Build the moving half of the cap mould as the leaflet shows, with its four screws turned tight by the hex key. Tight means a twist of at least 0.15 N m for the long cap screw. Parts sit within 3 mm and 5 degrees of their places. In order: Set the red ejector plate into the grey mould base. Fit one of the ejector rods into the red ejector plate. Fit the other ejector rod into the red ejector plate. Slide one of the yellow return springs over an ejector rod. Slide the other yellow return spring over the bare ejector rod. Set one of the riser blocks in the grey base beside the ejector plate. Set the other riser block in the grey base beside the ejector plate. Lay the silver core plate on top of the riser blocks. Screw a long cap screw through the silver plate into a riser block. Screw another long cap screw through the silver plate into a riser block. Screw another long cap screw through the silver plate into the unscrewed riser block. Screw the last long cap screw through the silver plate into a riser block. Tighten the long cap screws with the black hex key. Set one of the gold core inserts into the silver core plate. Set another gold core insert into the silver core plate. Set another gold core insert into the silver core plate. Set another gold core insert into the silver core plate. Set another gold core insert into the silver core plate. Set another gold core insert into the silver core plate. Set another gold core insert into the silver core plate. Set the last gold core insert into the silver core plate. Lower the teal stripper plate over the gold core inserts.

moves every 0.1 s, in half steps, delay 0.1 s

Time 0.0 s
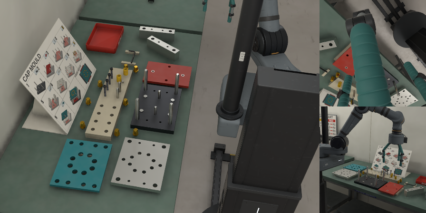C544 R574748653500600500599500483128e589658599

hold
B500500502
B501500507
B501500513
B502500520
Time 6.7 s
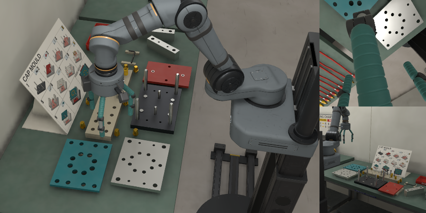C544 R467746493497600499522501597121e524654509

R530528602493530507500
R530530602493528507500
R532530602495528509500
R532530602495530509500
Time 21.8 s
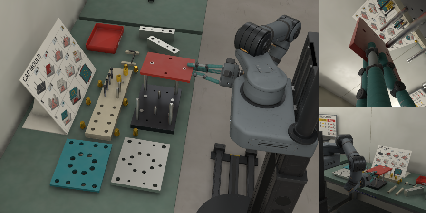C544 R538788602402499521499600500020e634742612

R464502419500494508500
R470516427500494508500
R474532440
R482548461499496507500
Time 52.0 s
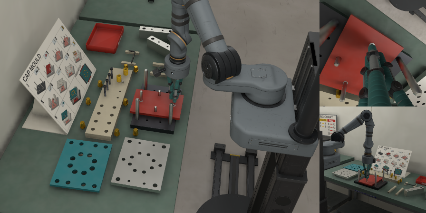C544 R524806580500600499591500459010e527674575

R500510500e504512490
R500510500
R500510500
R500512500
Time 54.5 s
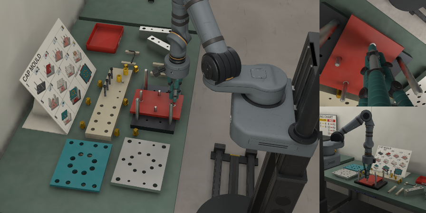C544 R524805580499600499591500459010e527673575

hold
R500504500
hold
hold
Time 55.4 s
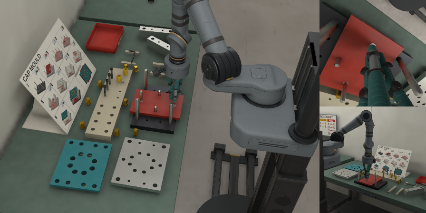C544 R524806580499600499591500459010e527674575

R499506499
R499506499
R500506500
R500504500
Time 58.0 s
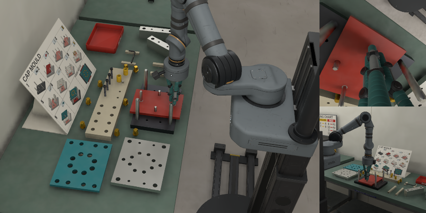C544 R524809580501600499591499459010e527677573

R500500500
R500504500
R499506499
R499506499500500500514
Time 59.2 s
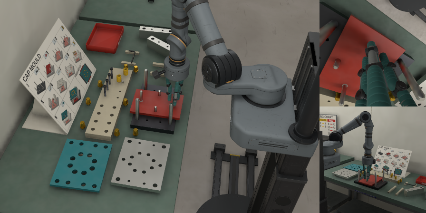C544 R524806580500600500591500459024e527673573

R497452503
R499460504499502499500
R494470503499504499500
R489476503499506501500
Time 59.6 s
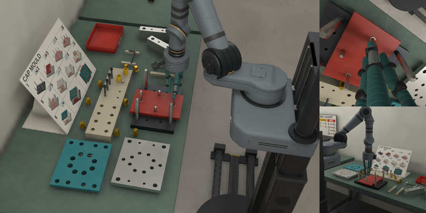C544 R523796581501600500591499458024e528664573

R487476505499506501500
R487474507499504501500
R486474509499504501500
R481474512500506500500
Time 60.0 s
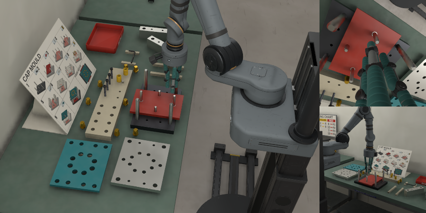C544 R520791583500600500589500455024e530660570

R456474529500516500500
R431478547500526500506
R417490556500532500500
R412500558500534500500
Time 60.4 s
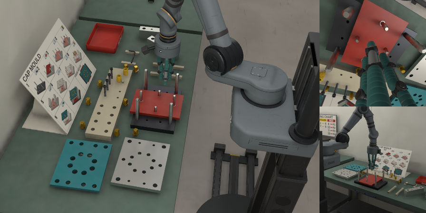C544 R510786590500600499582500443027e527662570

R412504558500532500500
R415504557501532501500
R415504557501532501500
R412504558501532501500
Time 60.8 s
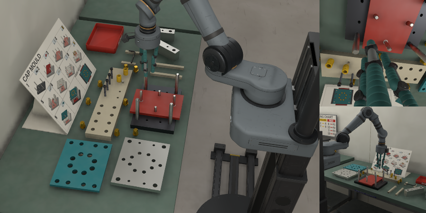C544 R491786603501600499565499424030e518672576

R412506558503532503500
R415510557503532503500
R422522553503530503500
R435538546503524503500
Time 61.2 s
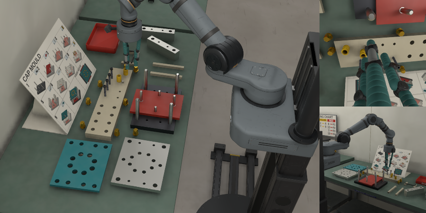C544 R475787613501600499548498412030e511683581

R456554532503516503500
R474560519503510503500
R486550509
R494534506
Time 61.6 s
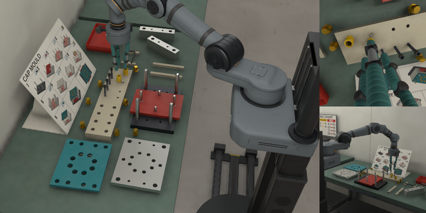C544 R465799620501600499535499406030e505702586

R499518504
hold
hold
hold
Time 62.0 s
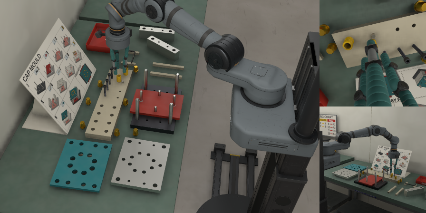C544 R465803621500600500535500406030e505703587

R499510499
R499522499499500501500
R499536499
R499542501
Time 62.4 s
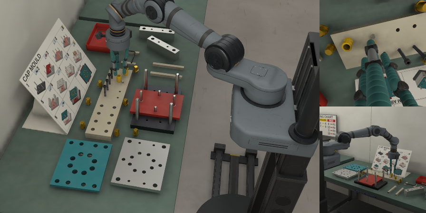C544 R464806621500600500535500406030e504707587

R500540500
R500528500
R500514500
hold
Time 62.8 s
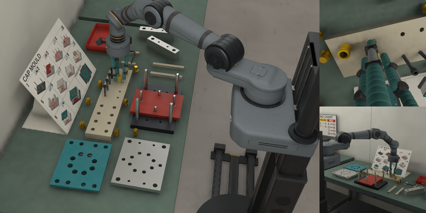C544 R464813621500600499535499406030e504711588

hold
R500500500500500500470
R500500500
hold
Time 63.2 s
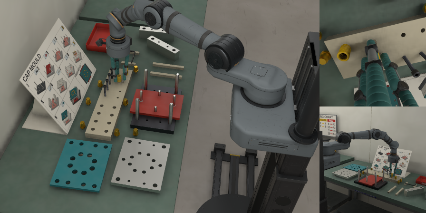C544 R464813621500600499535500406026e504712588

hold
hold
hold
hold
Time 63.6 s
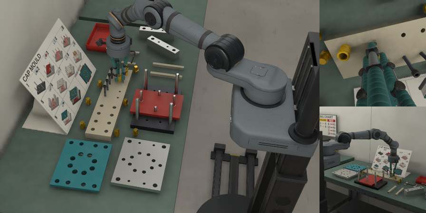C544 R464813621500600499535500406020e504712588

hold
R500498500
R500486500
R501470499
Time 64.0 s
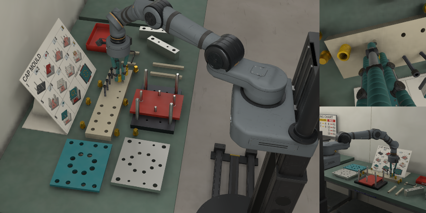C544 R464812621499600500535500406020e504711587

R504446493
R511426486
R525422468
R538430451
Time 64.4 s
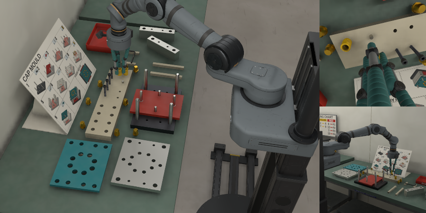C544 R467798618499600500535500406020e506695584

R551450432
R559468421
R564480415
R566486413
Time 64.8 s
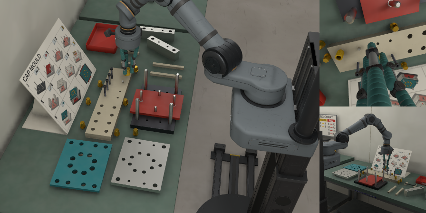C544 R478790601498600500535501406019e512677572

R561494418
R553502429
R533516454
R514524480
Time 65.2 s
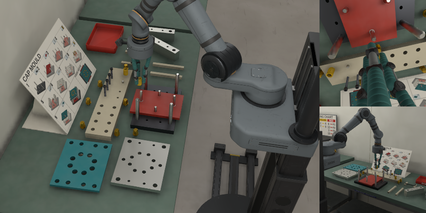C544 R489790587499600500535501406019e515669564

R503518497
hold
R500500500
hold
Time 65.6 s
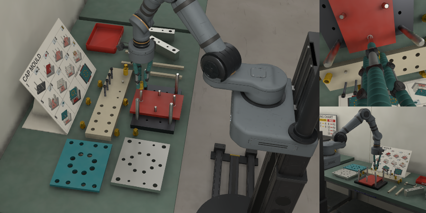C544 R490793586500600499535500406019e514671565

R500502500
R501508501
R503516500501500499500
R503522500
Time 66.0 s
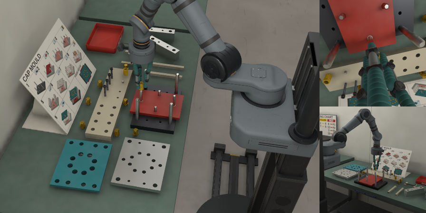C544 R490795586500600500535500406019e513672565

R501522499
R500518500
R500520500
R500530500
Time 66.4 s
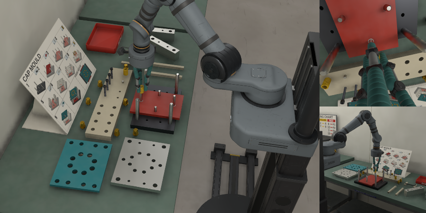C544 R490799586500600500535500406019e512675566

R500542500
R500546500
R500542500
R500530500
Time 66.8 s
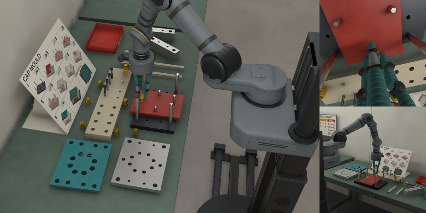C544 R490808586500600500535500406019e508682569

R500518500500500500512
R501508499
hold
hold
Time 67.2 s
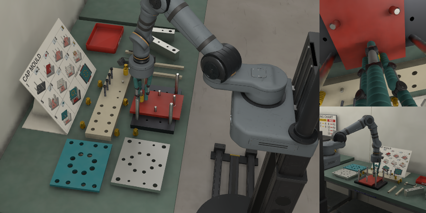C544 R490811586501600500535500406032e507684570

R500500500
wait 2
R500488500
R500470500
R500442503
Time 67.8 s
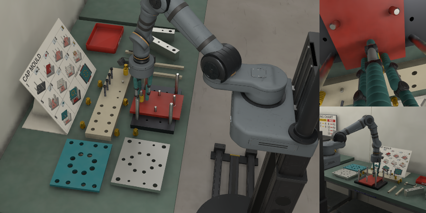C544 R490809586500600500535500406032e508681569

R497420506
R493408519
R485412536
R473434566
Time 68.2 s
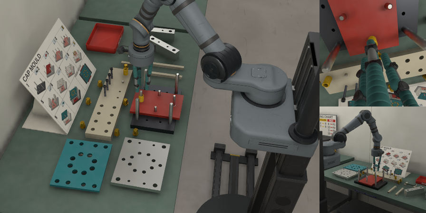C544 R489792589500600500535500406032e515670565

R464464587500500500504
R459490599
R457504600
R457510600
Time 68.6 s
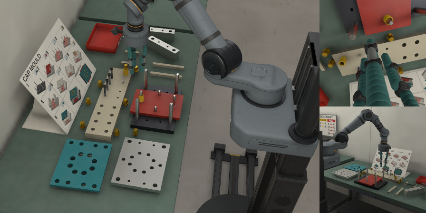C544 R482785607501600500535500406036e514677577

R460514597500500503500
R464526590
R468540577
R476556554
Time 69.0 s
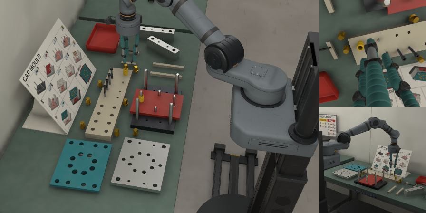C544 R474789627501600499535499406036e511695591

R487564531
R492556514
R494538506
R497518503
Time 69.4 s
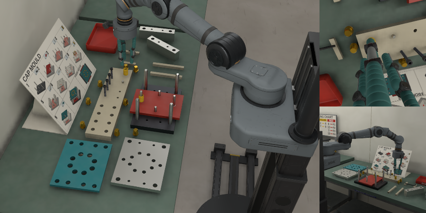C544 R471801633500600499535499406036e510707594

R499506501
R500500500501500501500
hold
R500500500
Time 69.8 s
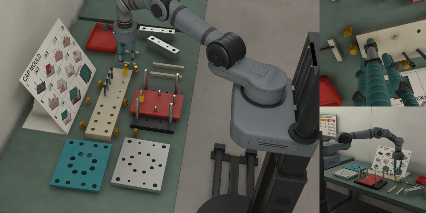C544 R471802633499600500535501406036e510707594

R500504500
R500512500
R500524497
R500540497
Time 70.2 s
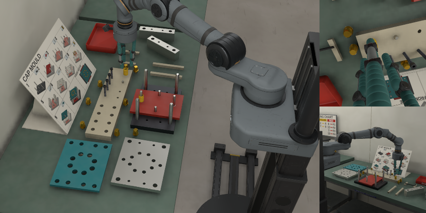C544 R471804633499600500535501406036e509708594

R501548499
R500542500
R499532501
hold
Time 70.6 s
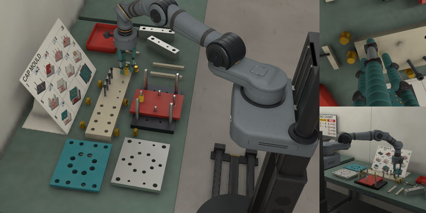C544 R471813633500600500535500406036e509715595

R500506500
hold
R500500500500500500464
hold
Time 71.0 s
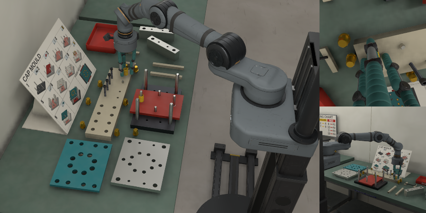C544 R471815633499600500535501406036e509716595

hold
hold
hold
hold
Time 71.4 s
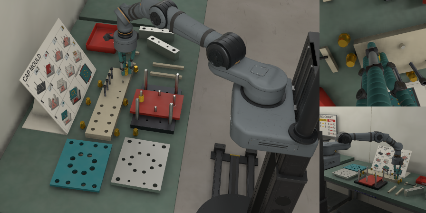C544 R471815633500600500535501406020e509716595

hold
hold
R500498500
R500486500
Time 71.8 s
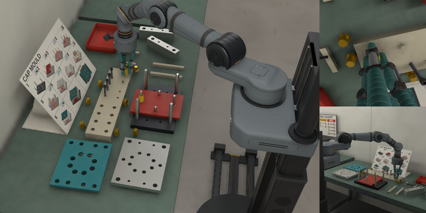C544 R471815633500600500535501406019e509716595

R500468500
R501444499
R506422494
R515412484
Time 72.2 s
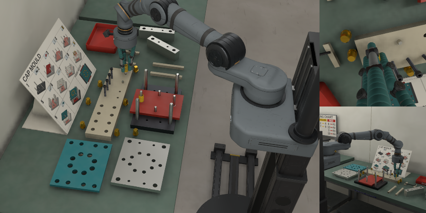C544 R471806633499600501535501406019e510706594

R529416472
R548430455
R563446439e534396461
R573464429
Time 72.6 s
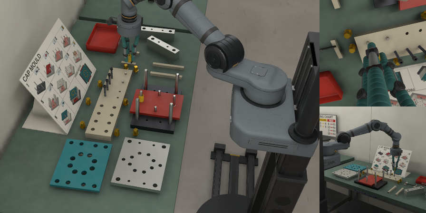C544 R479789626498600501535502406019e515683586

R579476426
R581482423
R580482421
R580482421
